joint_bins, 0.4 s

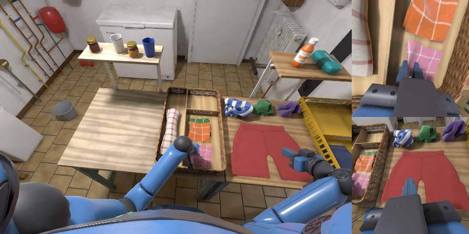R joints 55 -1 124 43 -99 -52, 417 -442 188, 70 16 -69, 22 -98 0, 0. L joints -35 2 102 3 -83 37, 436 -50 35, 26 -25 -93, 0 -97 26, 17. Torso joints 702. Base. Head 6 54. Camera 103 7 818, 58 6 -81, 10 -99 0

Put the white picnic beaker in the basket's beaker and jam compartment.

128 128 128 128 128 128 8 130 127 132 129 125 126 47 128 128 128 128 128 128
